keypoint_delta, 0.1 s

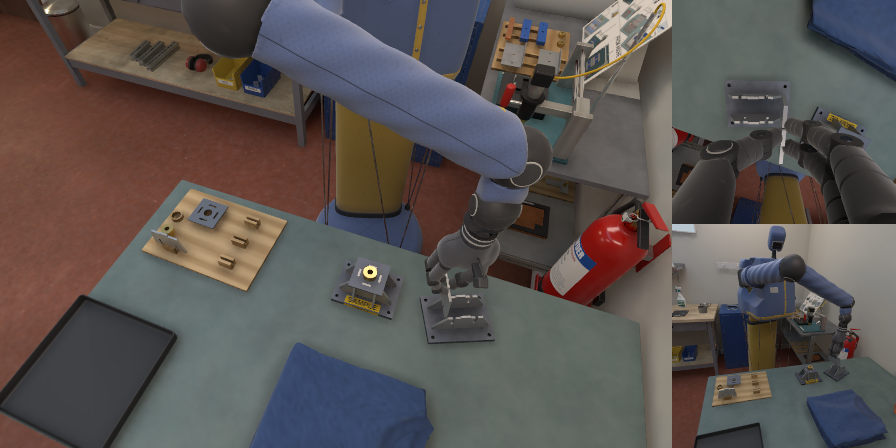R 237 764 391, -6 100 0, -100 -6 0, 0, tips 0 -12 176, 15 9 177, -15 9 178. Camera 941, 0 81 58, 100 0 0

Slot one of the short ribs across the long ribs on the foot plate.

R525512491505500500496499497t500525487i500481491m500479490
